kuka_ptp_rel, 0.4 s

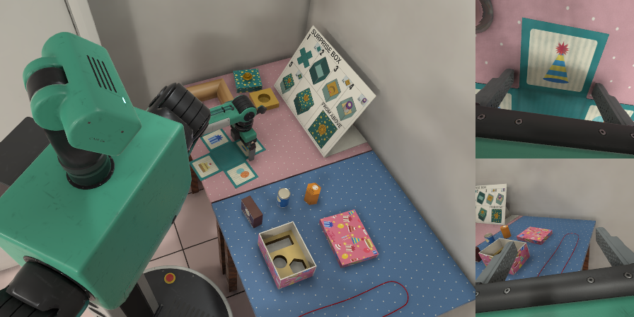R joints 0 27 -19 115 -84 44 -70, 487 -72 1024, 36 93 -7, 93 -35 7, 110. L joints -37 10 58 102 36 -88 3, 64 630 772, 0 0 -100, 82 -58 0, 110. Torso joints 767. Base. Camera 450 -273 2010, -25 55 -80, 91 41 0

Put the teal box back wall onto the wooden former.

R: PTP_REL {A1 0.01, A2 0.00, A3 -0.02, A4 0.03, A5 -0.05, A6 -0.02, A7 0.06}
L: PTP_REL {A1 0.07, A2 -0.07, A3 -0.05, A4 -0.02, A5 -0.24, A6 0.21, A7 0.18}
L: GRIP(84.8)
